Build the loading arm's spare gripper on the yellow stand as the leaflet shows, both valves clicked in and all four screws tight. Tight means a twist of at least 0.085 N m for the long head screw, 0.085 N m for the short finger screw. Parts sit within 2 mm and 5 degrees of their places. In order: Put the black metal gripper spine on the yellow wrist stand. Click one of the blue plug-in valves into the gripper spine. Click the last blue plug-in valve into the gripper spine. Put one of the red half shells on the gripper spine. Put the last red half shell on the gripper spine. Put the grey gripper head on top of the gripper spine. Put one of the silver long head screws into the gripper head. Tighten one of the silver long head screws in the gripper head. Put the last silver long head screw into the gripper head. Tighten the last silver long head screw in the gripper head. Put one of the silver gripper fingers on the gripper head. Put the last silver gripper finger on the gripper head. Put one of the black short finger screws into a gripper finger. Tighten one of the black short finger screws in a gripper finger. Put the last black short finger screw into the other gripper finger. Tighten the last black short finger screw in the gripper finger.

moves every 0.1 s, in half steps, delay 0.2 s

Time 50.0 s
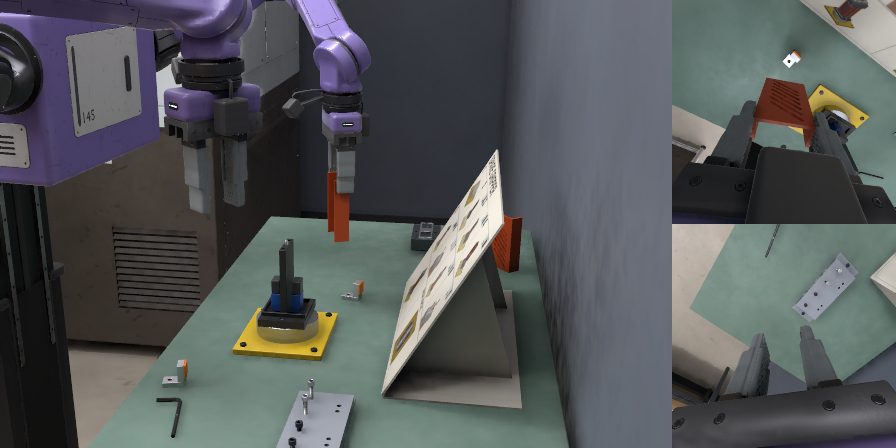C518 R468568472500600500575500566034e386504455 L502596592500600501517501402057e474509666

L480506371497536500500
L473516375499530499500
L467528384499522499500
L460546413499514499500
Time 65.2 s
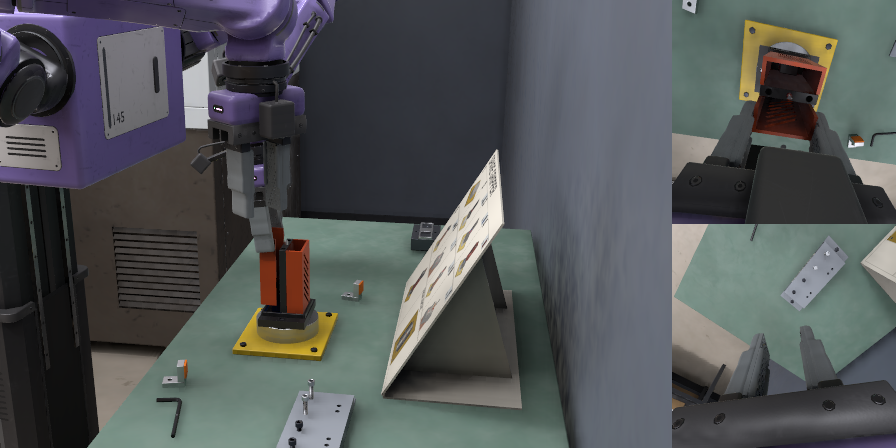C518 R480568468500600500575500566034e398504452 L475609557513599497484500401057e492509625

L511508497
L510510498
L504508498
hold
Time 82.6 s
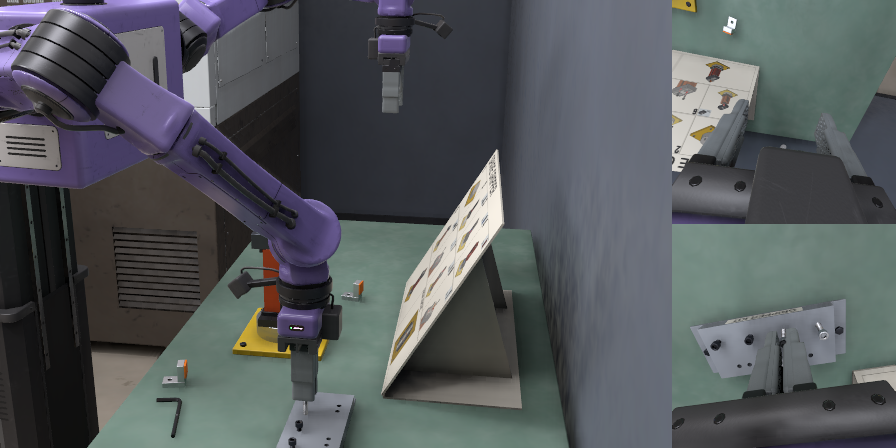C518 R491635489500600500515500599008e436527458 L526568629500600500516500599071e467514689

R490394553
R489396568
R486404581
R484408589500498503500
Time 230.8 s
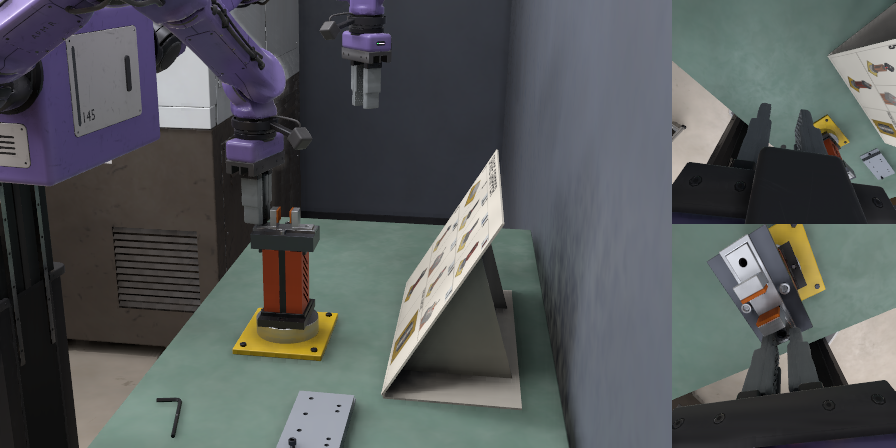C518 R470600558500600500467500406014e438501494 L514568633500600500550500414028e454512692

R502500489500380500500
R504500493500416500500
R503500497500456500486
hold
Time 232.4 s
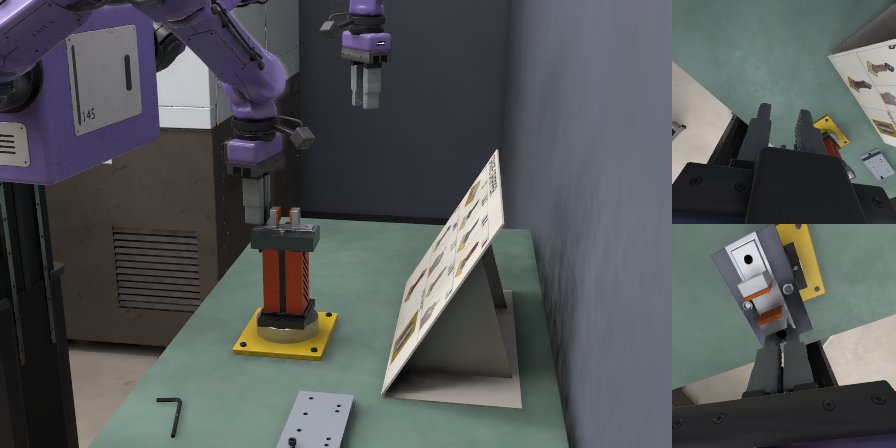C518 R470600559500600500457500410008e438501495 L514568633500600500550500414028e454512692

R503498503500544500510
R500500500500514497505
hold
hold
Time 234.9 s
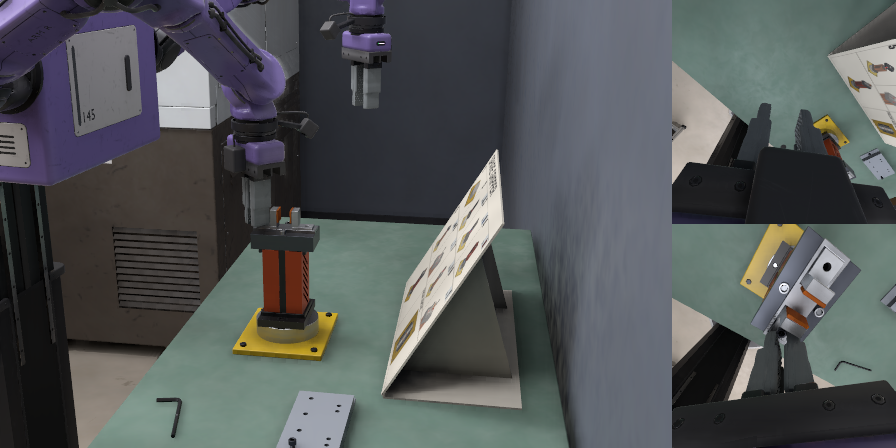C518 R470600556500600500557500418009e437502491 L514568633500600500550500414028e454512692

R499500513500624500500
R502500513500626500500e502490518
R503500511500626500500
R506500511500626500500
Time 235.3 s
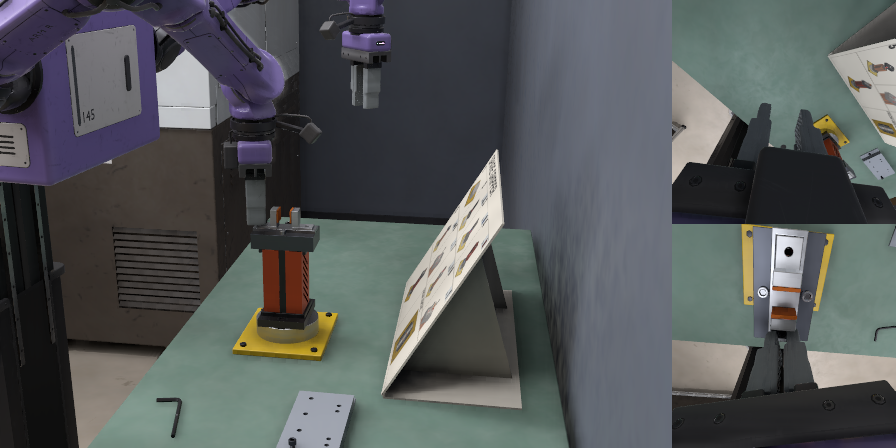C518 R470600557500600500503500400009e438502493 L514568633500600500550500414028e454512692

R508500510500620500500
R506498505500584500500
R503498503500544500510
R500498500500514500505
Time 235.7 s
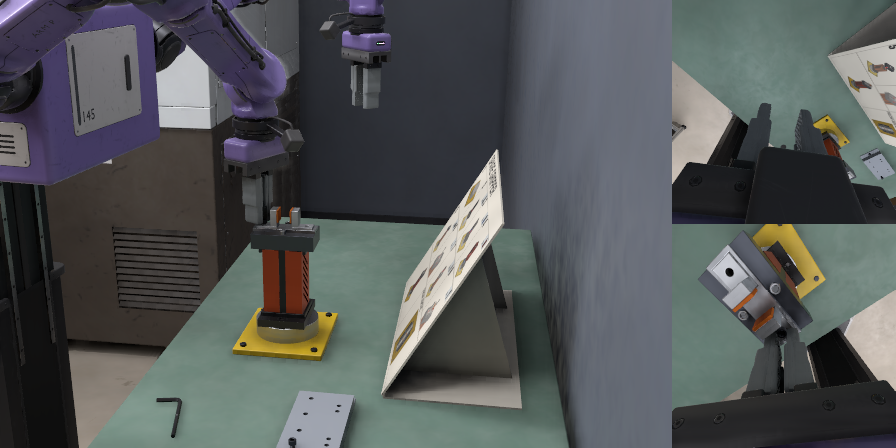C518 R470600559500600500433500425009e438500496 L514568633500600500550500414028e454512692

hold
R499500499
R499500499500492500500
R498502496500456500500
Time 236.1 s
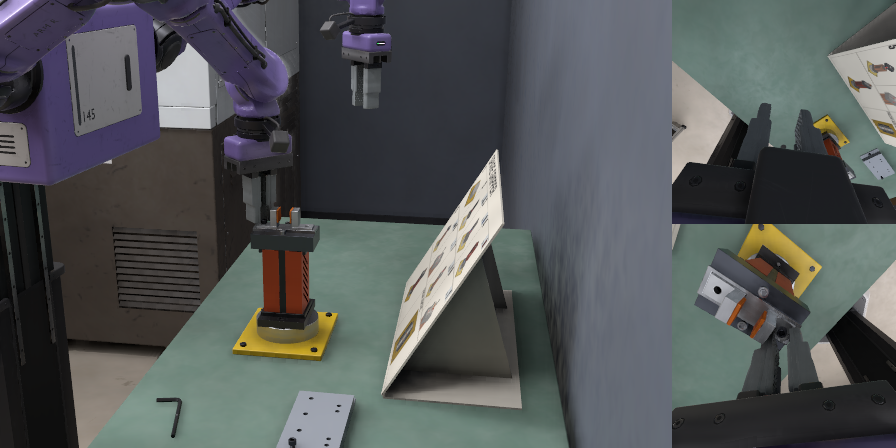C518 R471600560500600500420500440014e438500496 L514568633500600500550500414028e454512692

R495502493500416500500
R494500492500386500500e497502489
R494500489500376500500e495500487
R497500489500374500500
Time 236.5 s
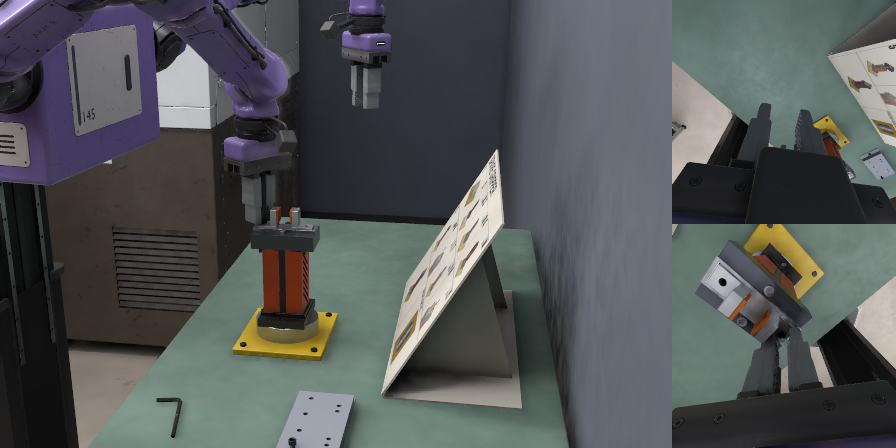C518 R471600559500600500435500424014e438501495 L514568633500600500550500414028e454512692

R498500487500374500500
R501500487500374500500
R504500487500380500500
R504500493500414500500
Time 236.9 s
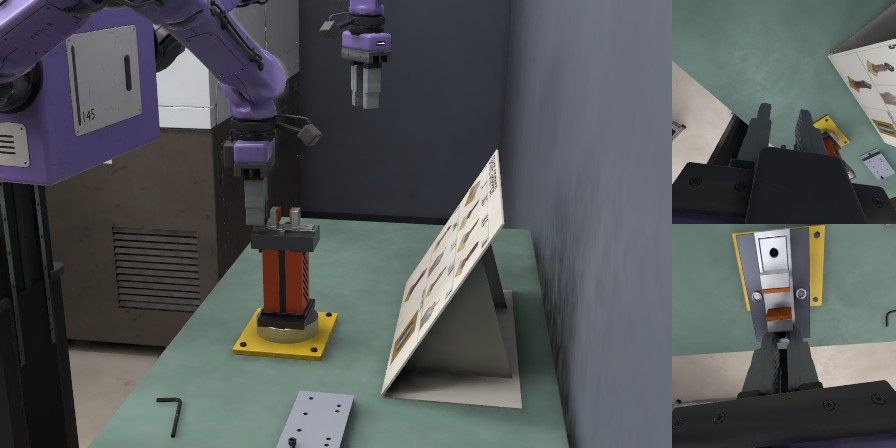C518 R470600557500600500505500400014e438501493 L514568633500600500550500414028e454512692

R501500496500456500486
hold
hold
hold
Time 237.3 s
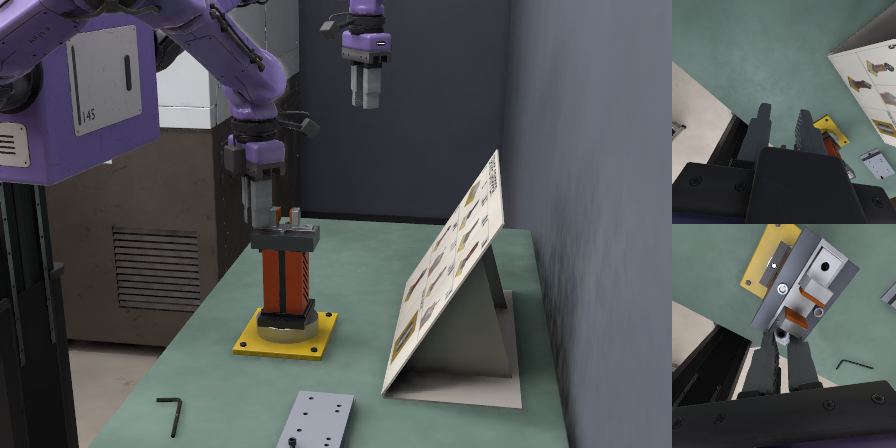C518 R470600556500600500557500418009e437503491 L514568632500600500550500414028e454512692

R500500500500508500500
R497500503500542500500
R496500507500584500500e501492511
R496500510500614500500e499490516
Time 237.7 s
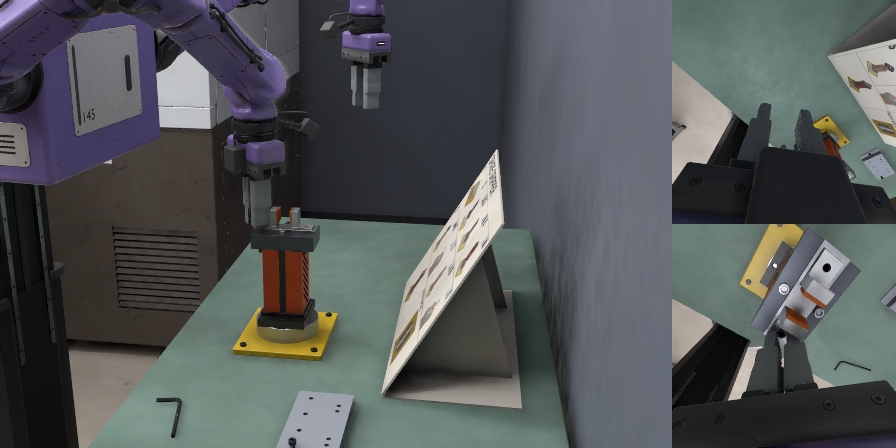C518 R470600556500600500557500418009e437503491 L514568633500600500550500414028e454512692

R498500511500624500500e501490517
R501500511500626500500e502492515
R503500511500626500500
R505500510500626500500
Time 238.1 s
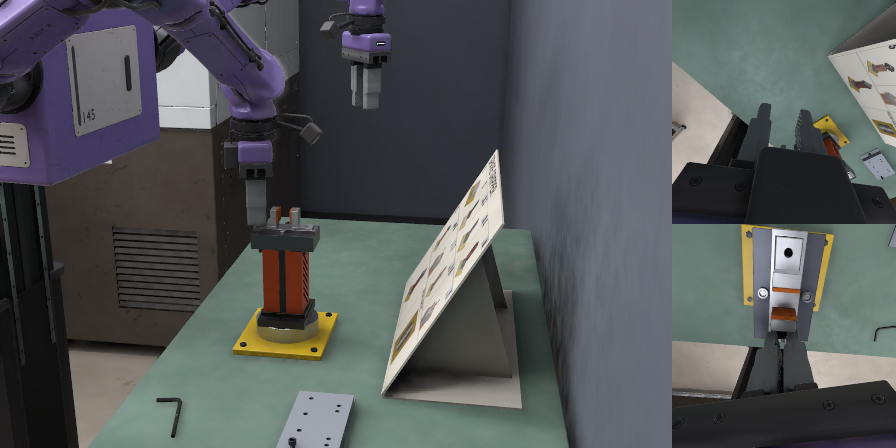C518 R470600557500600500503500400009e437501493 L514568633500600500550500414028e454512692

R506500508500620500500
R505500507500584500500
R503500503500544500510
R500500500500514500505
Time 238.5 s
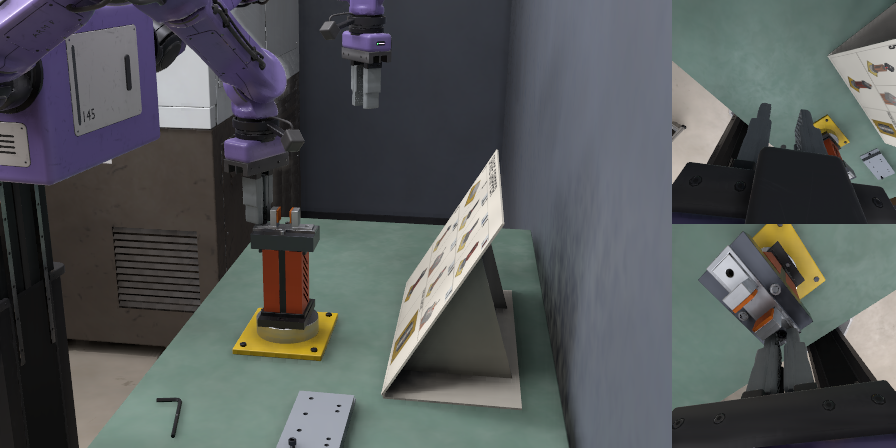C518 R471600559500600500433500425009e438500496 L514568633500600500550500414028e454512692

hold
hold
R500498500500492500500
R497498497500456500500
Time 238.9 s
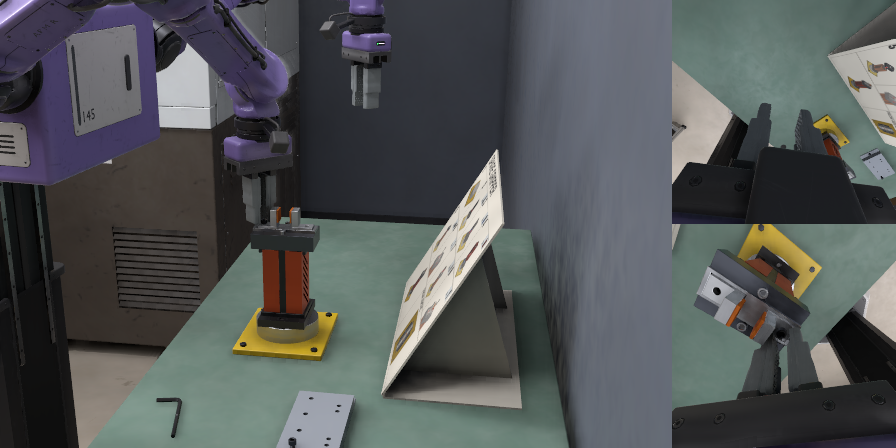C518 R471600559500600500420500440014e438500496 L514568633500600500550500414028e454512692

R494500495500416500500
R492500490500386500500e497502489
R494500489500376500500e495502487
R498500487500374500500e495502487
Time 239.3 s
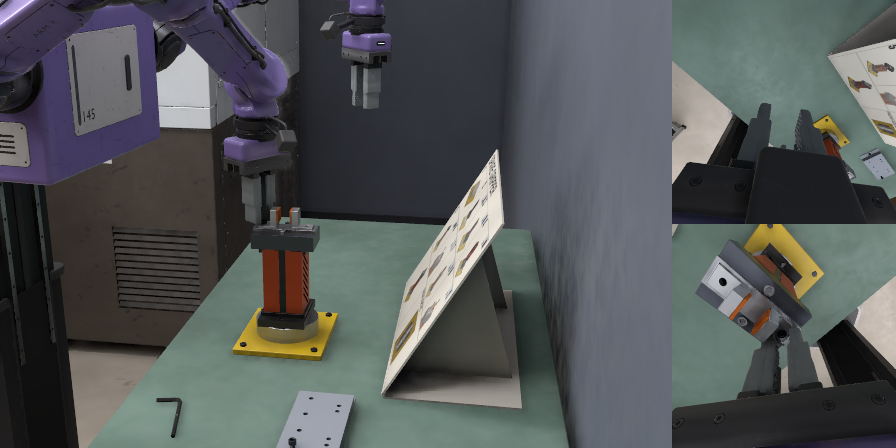C518 R470600559500600500435500424014e438501495 L514568633500600500550500414028e454512692

R499500489500374500500
R502500489500374500500
R502500489500380500500
R502500491500416500500
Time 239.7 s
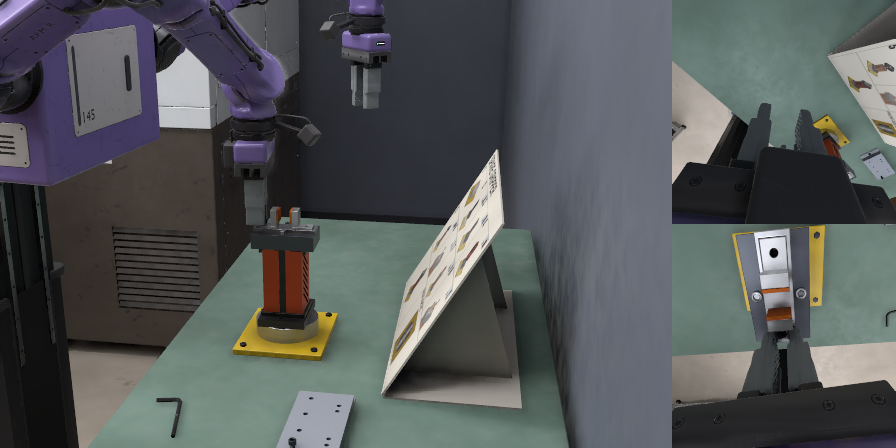C518 R470600557500600500505500400014e437501493 L514568633500600500550500414028e454512692

R501500496500456500486
hold
hold
hold
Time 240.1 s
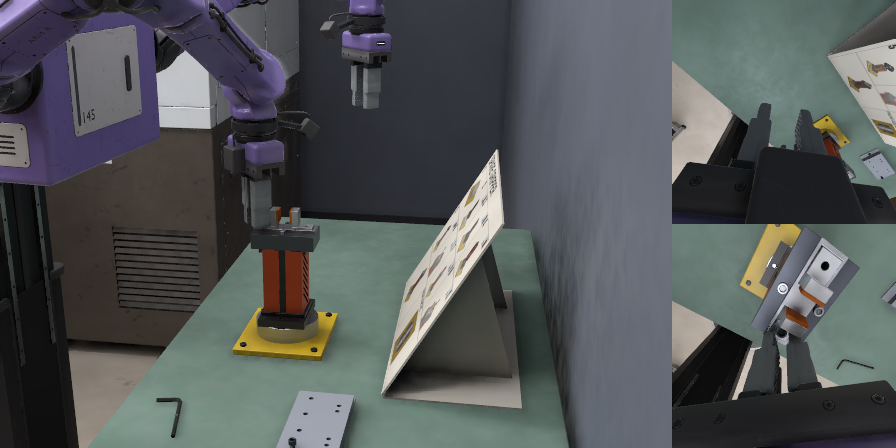C518 R470600556500600500557500418009e437503491 L514568632500600500550500414028e454512692

R500500500500508500500
R499500504500542500500
R496500507500584500500
R498500511500614500500e501490514
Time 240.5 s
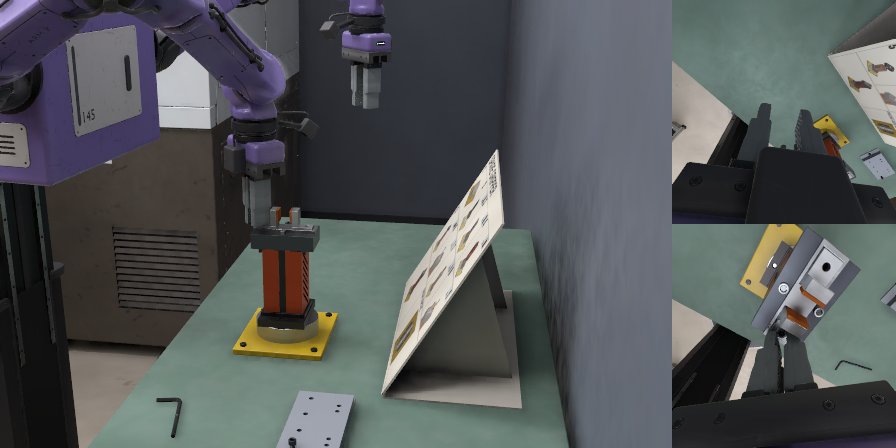C518 R470600556500600500556500417009e437503491 L514568633500600500550500414028e454512692

R499500513500624500500
R501500511500626500500
R503500511500626500500
R506500511500626500500
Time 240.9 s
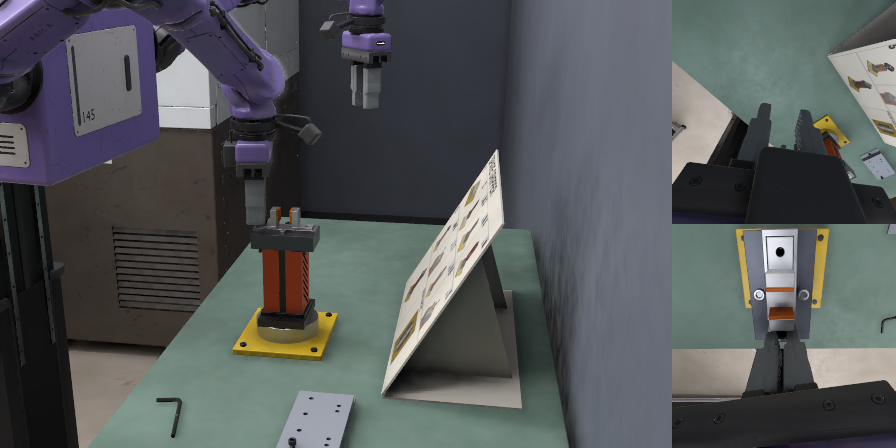C518 R470600558500600500493500400009e437501493 L514568633500600500550500414028e454512692

R508500510500620500500e502490518
R506500505500584500500e501492514
R503500503500544500510
R500500500499514499505
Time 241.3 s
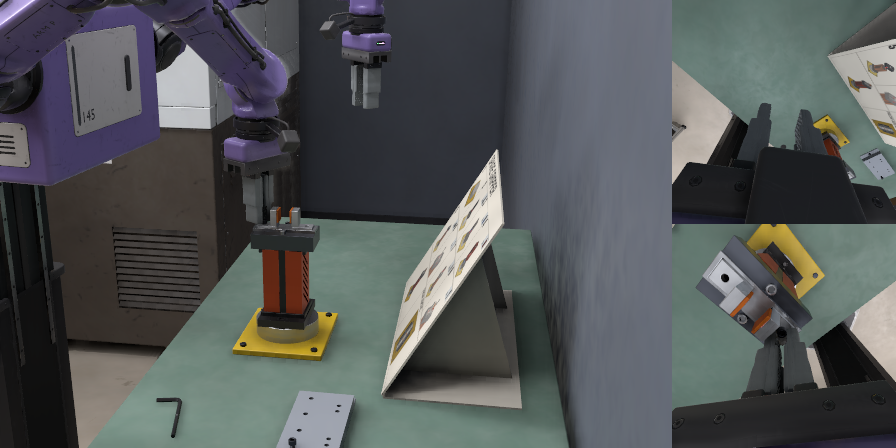C518 R471600559500600500428500431009e438501496 L514568633500600500550500414028e454512692

R500500500
hold
hold
hold
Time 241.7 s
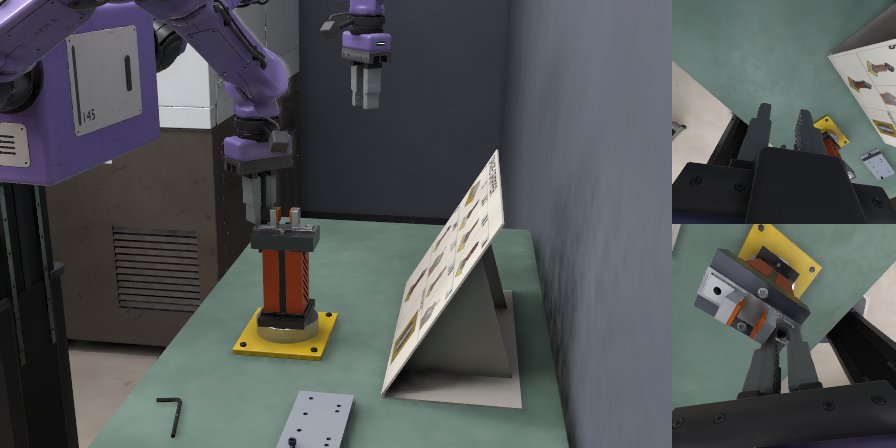C518 R471600560500600500420500440014e438500497 L514568633500600500550500414028e454512692

hold
R496500496500456500500
R494500492500414500500
R492500490501382501500
R494498489501376501500
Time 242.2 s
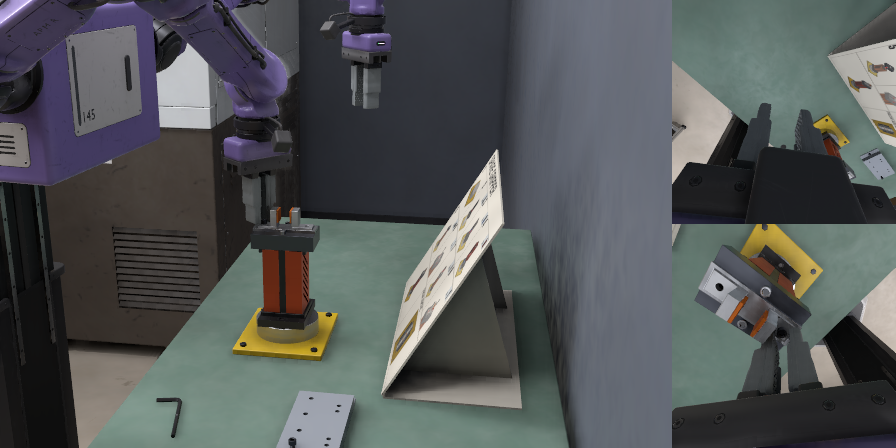C518 R471600559500600499428500430014e438500497 L514568633500600500550500414028e454512692

R497500489500374500500
R498500487500374500500
R502500489500372500500e497502489
R504500490500380500500
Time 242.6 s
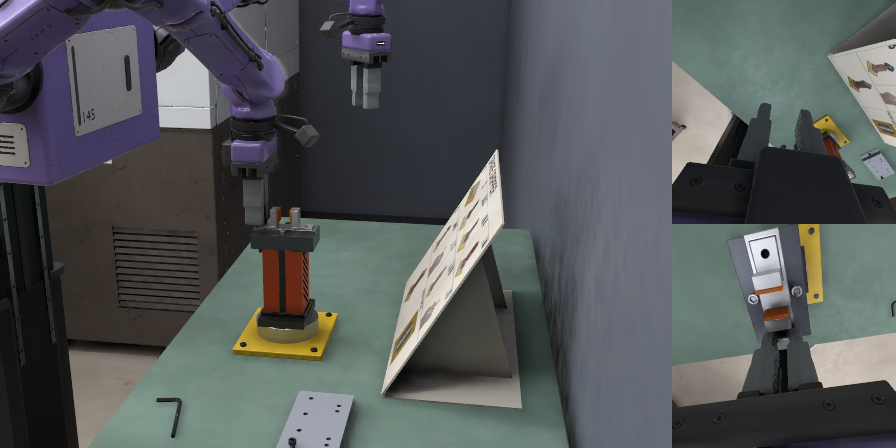C518 R470600557500600500495500400014e438502493 L514568632500600500550500414028e454512692

R504500493500416500500
R501500496500456500486
hold
hold
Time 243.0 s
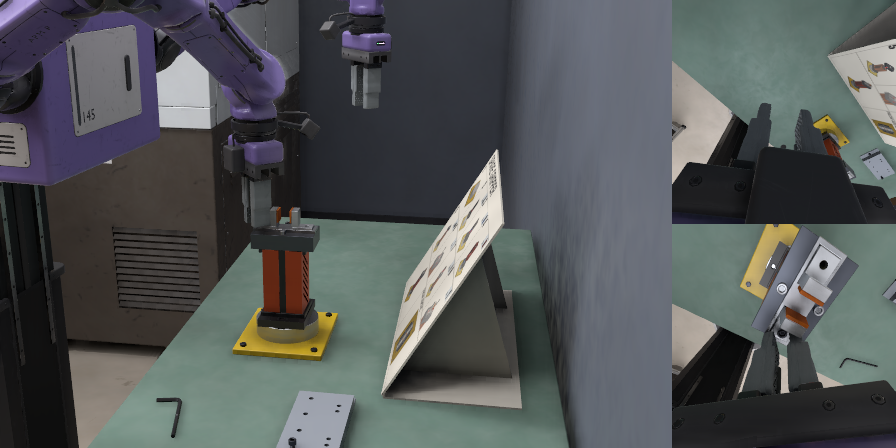C518 R470600556500600500555500417014e437502492 L514568633500600500550500414028e454512692

hold
R500500500500508500500
R497500503500544500500
R496500507500584500500
R496500510500614500500
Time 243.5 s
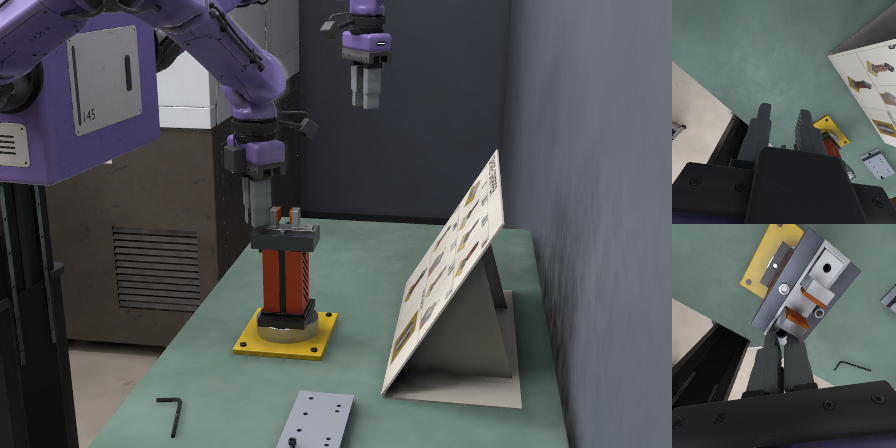C518 R470600556500600500557500418009e437502491 L514568633500600500550500414028e454512692

R498500511500624500500e501490514
R501500511500626500500e502490518
R503500511500626500500e502490518
R505500510500626500500e502492515
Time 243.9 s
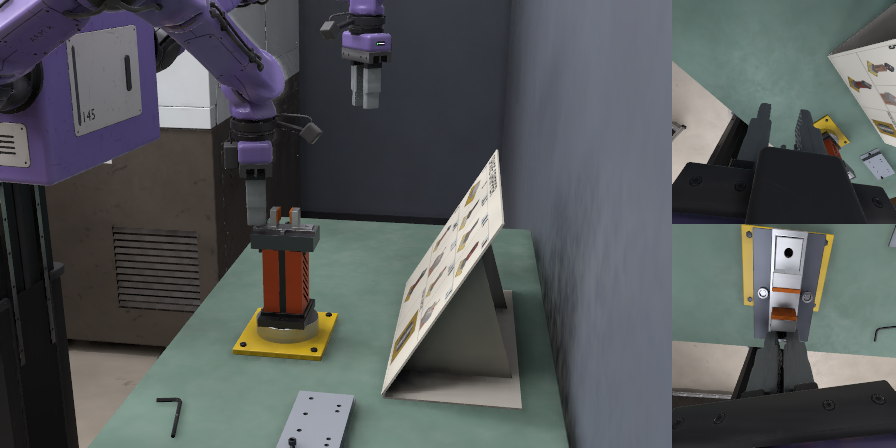C518 R470600557500600500503500400009e438502493 L514568633500600500550500414028e454512692

R506500508500620500500
R506500505500584500500
R503500503500544500510
R500500500500514500505
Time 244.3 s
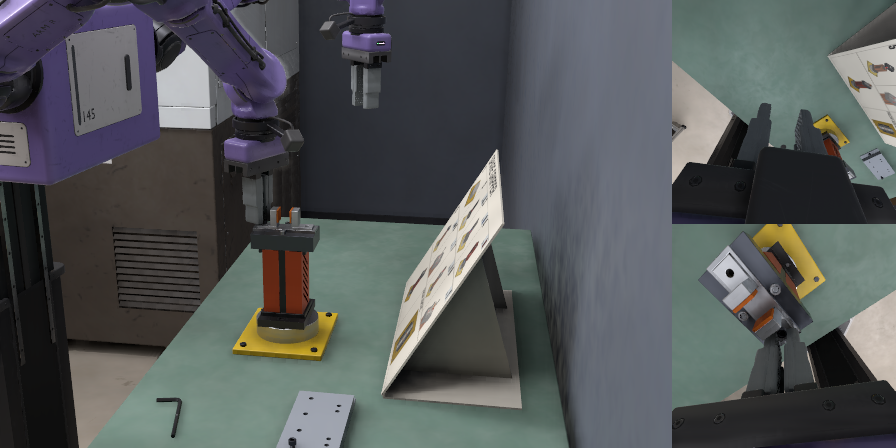C518 R471600559500600500433500425009e438500496 L514568633500600500550500414028e454512692

R499500499500496500500
R497500497500456500500
R494498495500416500500
R494498492500386500500
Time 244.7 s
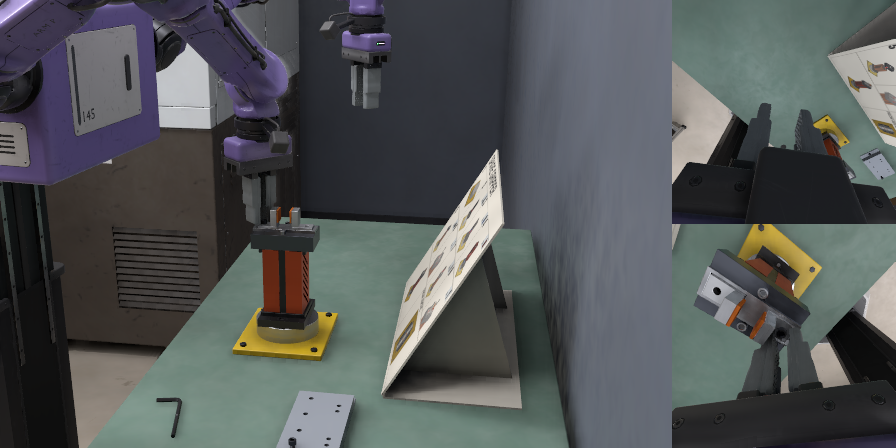C518 R471600559500600500421500439014e438500496 L514568633500600500550500414028e454512692

R494500489500376500500
R498500487500374500500
R498500487500374500500e495502487
R501500487500372500500e495502490
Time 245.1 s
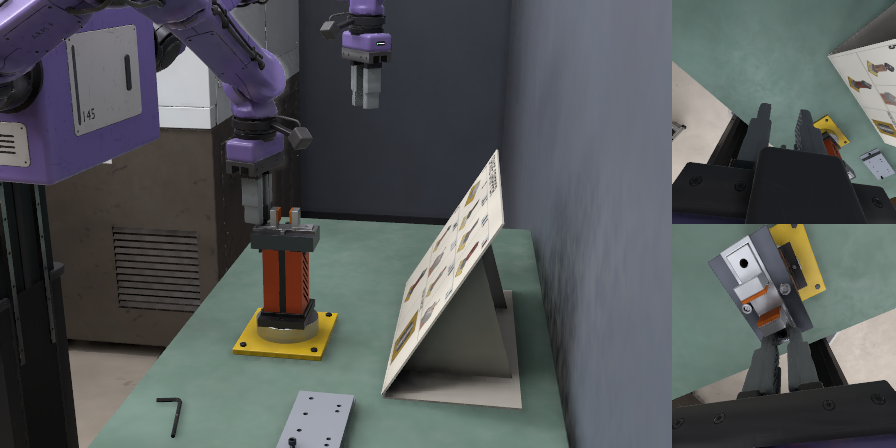C518 R470600558500600500467500406014e438501494 L514568633500600500550500414028e454512692

R502500489500380500500e497502492
R504500493500416500500
R503500497500456500486
hold
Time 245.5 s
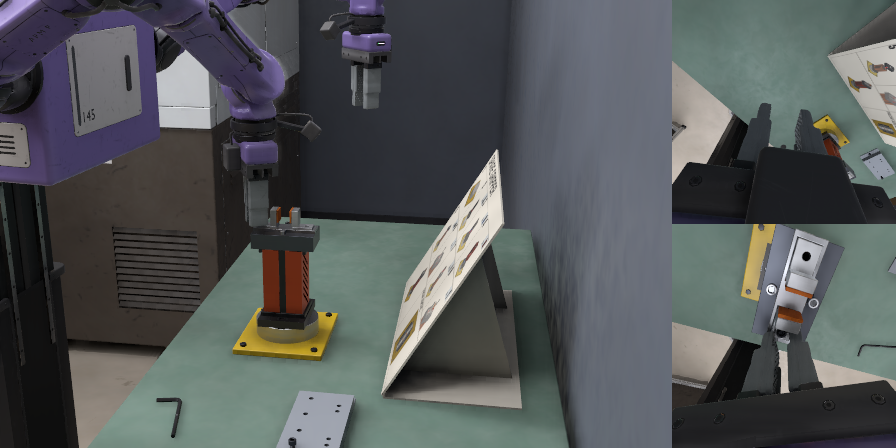C518 R470600556500600500541500409014e437502492 L514568633500600500550500414028e454512692

hold
hold
R500500500500508500500
R497500503500544500500
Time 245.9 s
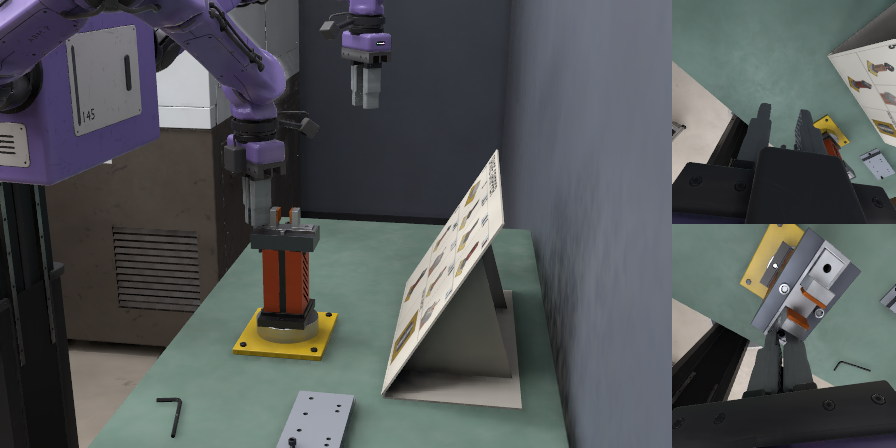C518 R470600556500600500558500419008e437502491 L514568633500600500550500414028e454512692

R496500507500584500500
R496500510500614500500
R498500511500624500500
R501500511500626500500e502492518
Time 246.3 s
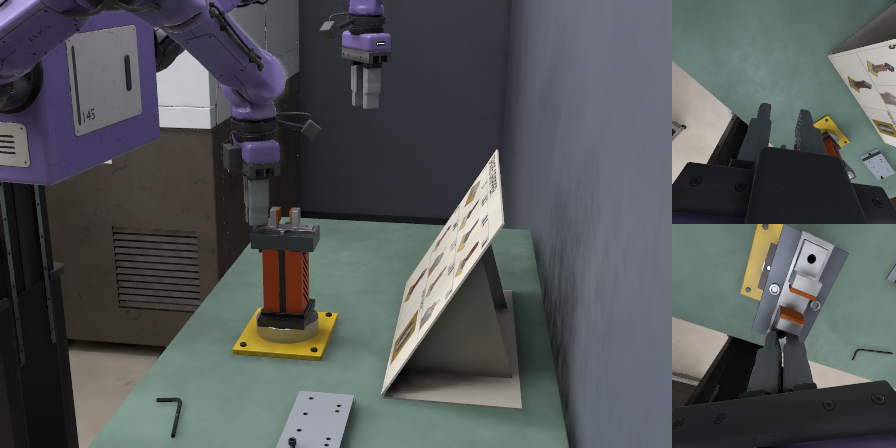C518 R470600556500600500530500405008e437502492 L514568633500600500550500414028e454512692

R503500511500626500500
R505500510500626500500
R506500508500620500500
R505500507500584500500
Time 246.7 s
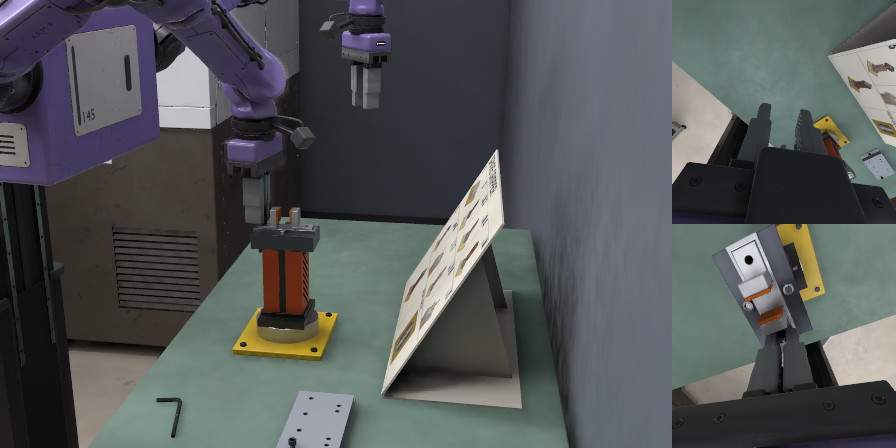C518 R470600559500600500456500410008e438501494 L514568633500600500550500414028e454512692

R503500503500544500510
R500500500500514500506
R500500500
hold
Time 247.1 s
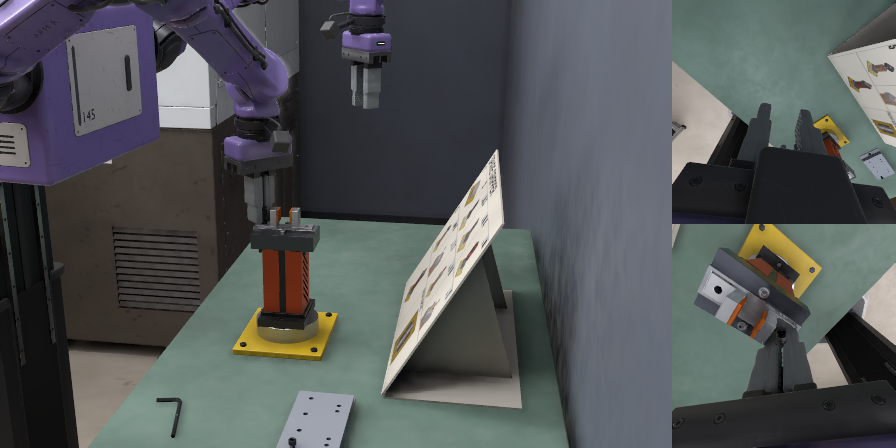C518 R471600560500600500420500439008e438501496 L514568633500600500550500414028e454512692

hold
hold
R499500499500492500500
R497500497500456500500
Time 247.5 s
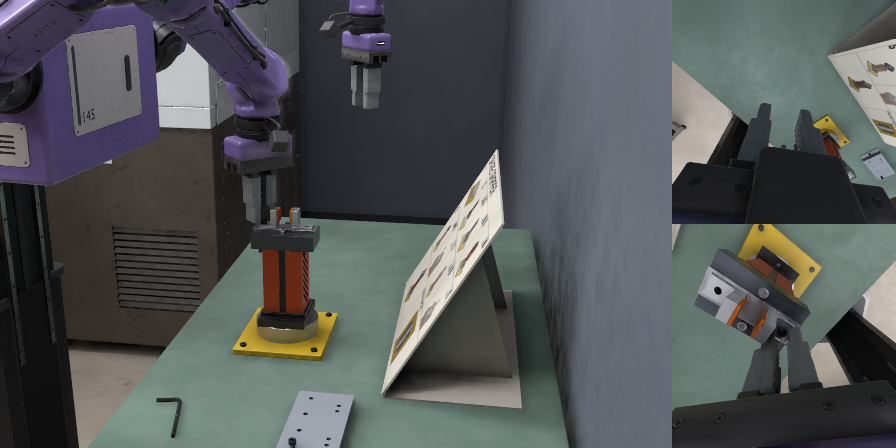C518 R471600560500600500420500440014e438501496 L514568633500600500550500414028e454512692

R494500495500416500500
R492500490500388500500e497502489
R495500487501376499500e495500487
R498500487500374500500
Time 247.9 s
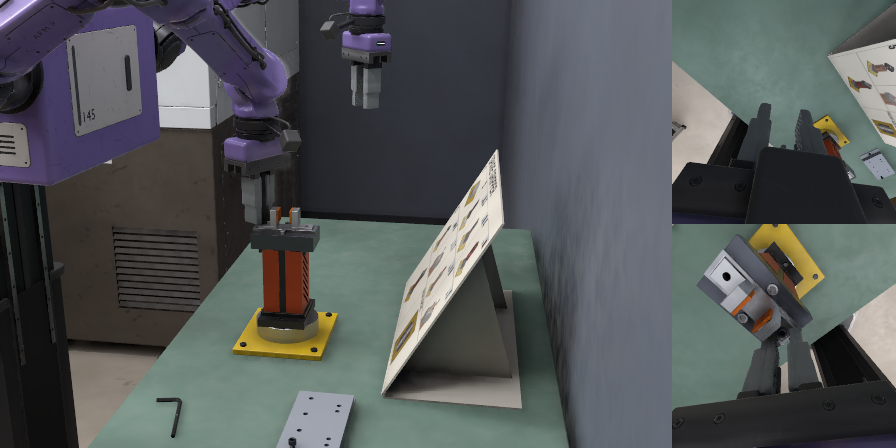C518 R470600559500600500442500418014e438501495 L514568633500600500550500414028e454512692

R499500489500372500500
R499500489500374500500
R502500489500380500500
R502500491500416500500
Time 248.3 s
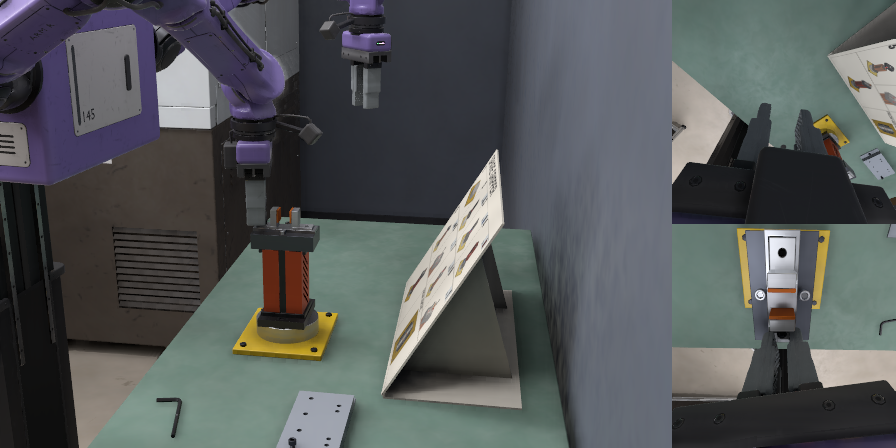C518 R470600557500600500514500401014e438501493 L514568633500600500550500414028e454512692

R501500496500456500486
hold
R500500500
hold
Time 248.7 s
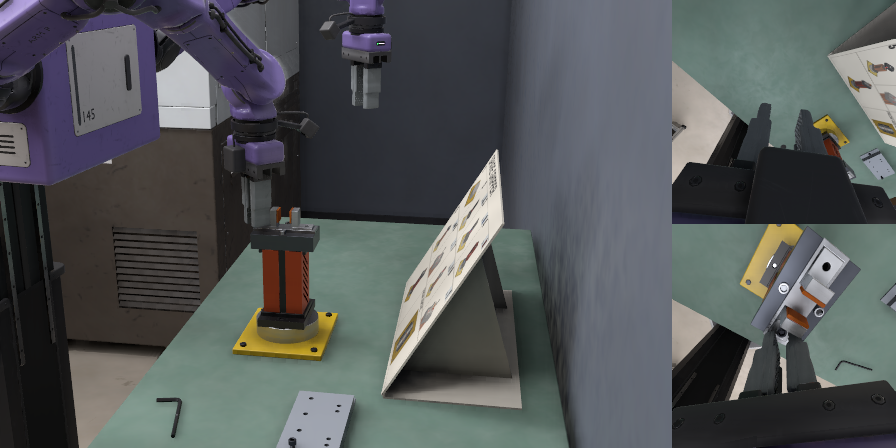C518 R470600556500600500558500418009e437503491 L514568632500600500550500414028e454512692

R500500500500508500500
R499500504500544500500
R498500509500584500500
R498500511500614500500e501492514
R499500513500624500500e501490517
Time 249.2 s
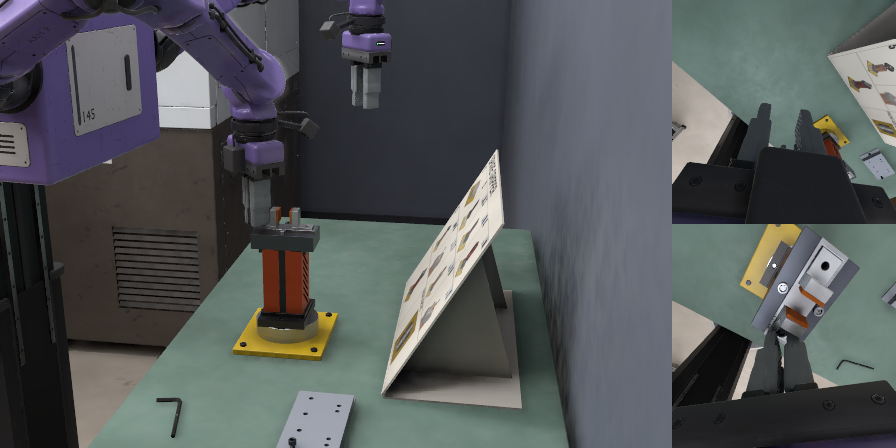C518 R470600556500600500552500414009e437503491 L514568633500600500550500414028e454512692

R502500513500626500500e501490517
R503500511500626500500e502492515
R506500511500626500500
R508500510500620500500
